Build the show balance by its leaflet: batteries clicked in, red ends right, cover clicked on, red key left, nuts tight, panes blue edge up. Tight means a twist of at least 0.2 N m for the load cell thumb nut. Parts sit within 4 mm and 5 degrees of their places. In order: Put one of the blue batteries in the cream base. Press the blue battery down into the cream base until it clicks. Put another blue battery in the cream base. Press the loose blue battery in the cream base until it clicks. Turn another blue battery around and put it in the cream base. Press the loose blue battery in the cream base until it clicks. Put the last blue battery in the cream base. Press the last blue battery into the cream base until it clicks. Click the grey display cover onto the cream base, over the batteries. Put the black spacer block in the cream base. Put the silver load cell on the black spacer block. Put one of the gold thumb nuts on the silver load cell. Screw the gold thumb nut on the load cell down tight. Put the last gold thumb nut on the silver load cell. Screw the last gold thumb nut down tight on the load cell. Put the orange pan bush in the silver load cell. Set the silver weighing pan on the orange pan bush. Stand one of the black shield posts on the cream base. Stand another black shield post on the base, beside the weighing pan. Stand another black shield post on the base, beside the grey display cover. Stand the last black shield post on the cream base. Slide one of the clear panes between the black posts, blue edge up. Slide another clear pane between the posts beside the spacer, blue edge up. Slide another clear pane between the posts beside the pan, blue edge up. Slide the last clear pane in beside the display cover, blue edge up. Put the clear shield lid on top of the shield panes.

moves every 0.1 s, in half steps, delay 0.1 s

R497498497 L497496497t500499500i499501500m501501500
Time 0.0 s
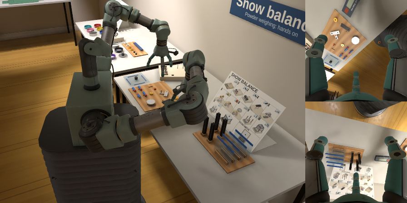C536 R547682500500600500487500599142t500418647i571541647m429541647e538634430 L516686601500600500513500401142t500582647i571459647m429459647e449604602

R495498485 L504504488500498500500t500491500i492505500m508505500e514508503
R492498467 L513514472500494500500t500488500i490506500m510506500e525516510
R489498438 L529532445500490500500t500489500i490505500m510505500e550526514
R483496411 L546548420500484500500t500492500i491505500m509505500e574530510
R479498393 L559564398500480500500t500494500i490506500m510506500e600532500
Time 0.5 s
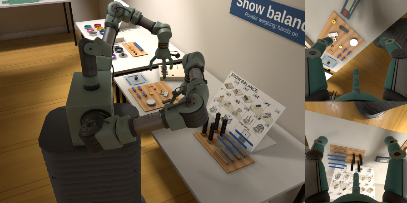C536 R545682491500600500487500599142t500418647i571541647m429541647e538634422 L520691593500600500519500402120t500568647i559466647m441466647e455607603

R477498383 L566572387500478500500t500495500i490506500m510506500e614540493
R477498383 L565572385499476498500t500495500i491506500m509506500e618552492
R475498384 L562570389499476498500t500493500i490506500m510506500e617560488
R476496385 L551560405499480498500t500492500i490506500m510506500e601556485
R475496384 L540544428499486498500t500492500i490505500m510505500e578548487
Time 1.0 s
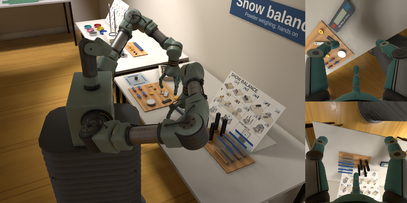C536 R541682467500600500487500599142t500418647i571541647m429541647e533636398 L534706571499600501535501406090t500558647i544475647m456475647e479617601

R475498384 L524526455499492498500t500491500i490506500m510506500e549536493
R473498384 L511510477t500491500i489506500m511506500
R474498386 L501502491499498498500t500492500i489506500m511506500
R476498385 Lt500489500i489506500m511506500
R478498385 Lt500488500i489506500m511506500
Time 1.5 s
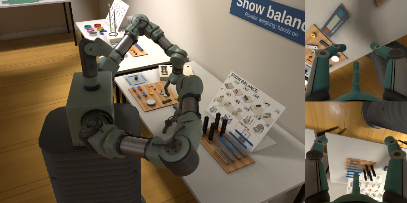C536 R536682442500600500487500599142t500418647i571541647m429541647e520639375 L538710565500600500538500408057t500545647i528484647m472484647e484621600

R478498385 Lt500488500i493504500m507504500
R476498385 Lt500487500i495503500m505503500
R477498387 Lt500487500i496502500m504502500
R478498402 Lt500495498i493504497m507504497
R483498423 Lt500486494i480512490m520512490
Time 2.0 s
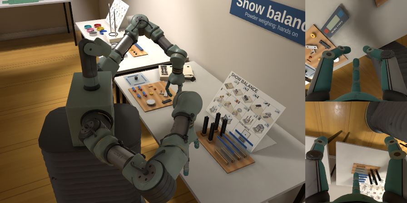C536 R532682417500600501487499599142t500418647i571541647m429541647e503643357 L538710565500600500538500408030t500526647i519489647m481489647e484621600

R488498453 Lt500495499i495503498m505503498
R494498477 Lt500487496i488507494m512507494
Lt500503503i511494505m489494505
hold
hold
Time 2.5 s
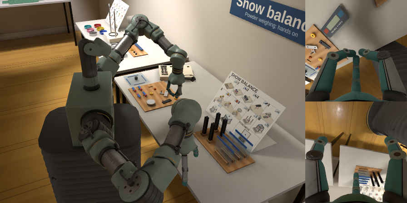C536 R531682411500600500487500599142t500418647i571541647m429541647e498645353 L538710565500600500538500408019t500519645i514492645m486492645e484621600

Lm495497502
hold
hold
R496494501 L496496501
hold
hold
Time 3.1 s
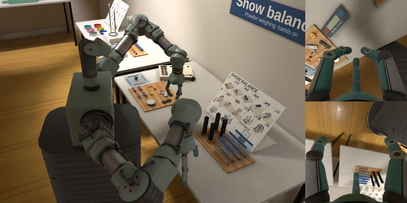C536 R530682411500600500487500599142t500418647i571541647m429541647e498645353 L538710565500600500538500408027t500522646i519489646m481489647e484621600

hold
hold
B499501499
B497504497
B493508493
B489513489
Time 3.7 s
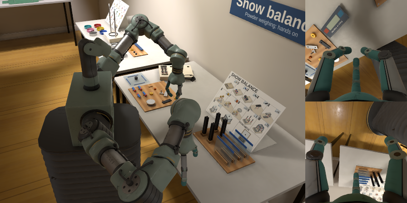C536 R529682411499600500488500599142t500418647i571541647m429541647e495645354 L537710565500600500537501407027t500522646i519489646m481489647e484621601

B486517486
B482521483
L497498503 B479525479
B476529476
B473532473
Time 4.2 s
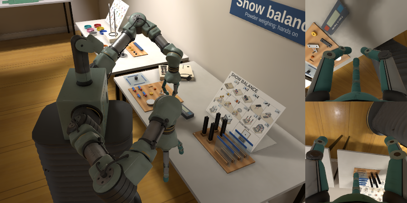C536 R512682416500600500495500600142t500418647i571541647m429541647e475645361 L531710568500600500531500405027t500522646i519489646m481489647e480621609

B470536470
B468540467
B466543464
B463545462
B461548460
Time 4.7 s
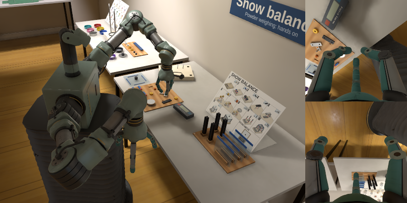C536 R483682426500600500507500600142t500418647i571541647m429541647e440645376 L521710575500600500519500402027t500522646i519489646m481489647e476621621

B459551458
B458553456
B456555455
B455557454
B454558452
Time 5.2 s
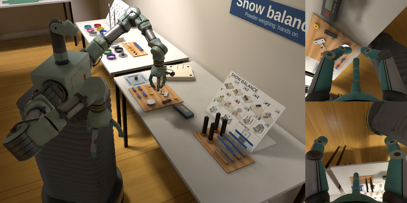C536 R448682446500600500523500597142t500418647i571541647m429541647e397645403 L510710586500600500502500400027t500522646i519489646m481489647e473621639

B454558451
B453559451
B453560451
B453560451
B453559452
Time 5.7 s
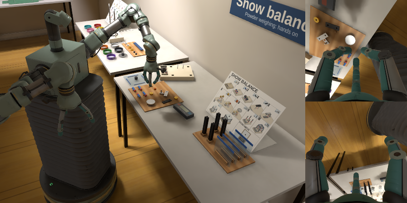C536 R414682473500600500541500591142t500418647i571541647m429541647e356645440 L500710600500600500484500401027t500522646i519489646m481489647e474621658

B453558452
B454558453
B455556454
B457554455
B458553456
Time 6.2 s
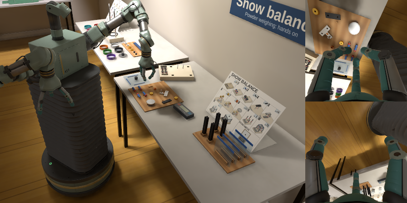C536 R386682505500600500556500583142t500418647i571541647m429541647e323645483 L493710615500600500467500405027t500522646i519489646m481489647e477621677

B460551458
B462548461
B464545463
B466542465
B468538468
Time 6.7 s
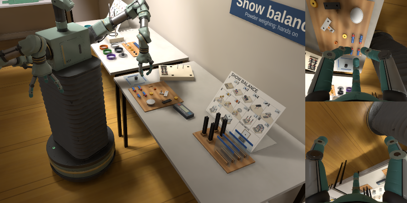C536 R368682535500600500567500574142t500418647i571541647m429541647e302645522 L490710629500600500454500411027t500522646i519489646m481489647e482621692

B471535471
R498498501 B474531473
B477528476
B480524480
B483520484
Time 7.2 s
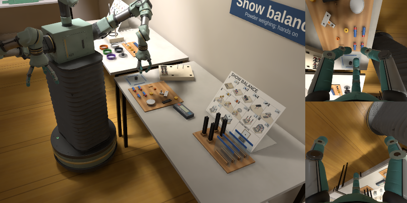C536 R358682556500600500574500567142t500418647i571541647m429541647e292645549 L488710637500600500446500416027t500522646i519489646m481489647e487621701

B487516487
B490512490
B494507494
B497503497
hold
